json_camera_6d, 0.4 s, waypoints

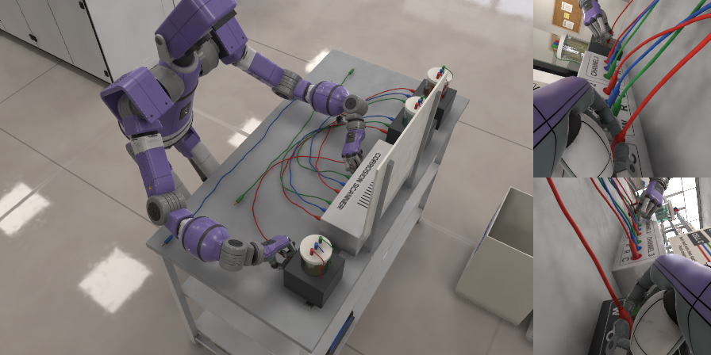R 76 251 1457, 62 63 47, 53 -77 35, 0, tips 20 37 104, 19 57 107, 6 45 63, -10 43 56. L 313 -22 1669, 41 86 31, 56 -51 66, 0, tips 19 -37 104, 19 -57 107, 7 -45 63, -10 -43 55. Base. Camera 1331, -3 -63 -78
{"right": {"position": [0.076, 0.251, 1.457], "rotation": [-0.583, -0.028, 0.812, 0.527, -0.773, 0.352], "gripper": 0.000, "thumb": [0.020, 0.037, 0.104], "index": [0.019, 0.057, 0.107], "middle": [0.006, 0.045, 0.063], "ring": [-0.010, 0.043, 0.056]}, "left": {"position": [0.313, -0.022, 1.669], "rotation": [-0.719, 0.096, 0.688, 0.559, -0.508, 0.655], "gripper": 0.000, "thumb": [0.019, -0.037, 0.104], "index": [0.019, -0.057, 0.107], "middle": [0.007, -0.045, 0.063], "ring": [-0.010, -0.043, 0.055]}, "base": [0.000, 0.000, 0.000]}

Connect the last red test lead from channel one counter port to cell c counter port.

{"right": {"position": [0.078, 0.250, 1.455], "rotation": [-0.576, -0.035, 0.817, 0.532, -0.775, 0.342], "gripper": 0.000, "thumb": [0.020, 0.039, 0.103], "index": [0.019, 0.054, 0.106], "middle": [0.006, 0.045, 0.062], "ring": [-0.010, 0.043, 0.056]}, "left": {"position": [0.316, -0.023, 1.667], "rotation": [-0.721, 0.107, 0.685, 0.552, -0.510, 0.660], "gripper": 0.001, "thumb": [0.020, -0.039, 0.103], "index": [0.019, -0.054, 0.106], "middle": [0.007, -0.044, 0.064], "ring": [-0.010, -0.043, 0.056]}, "base": [0.000, 0.000, 0.000]}
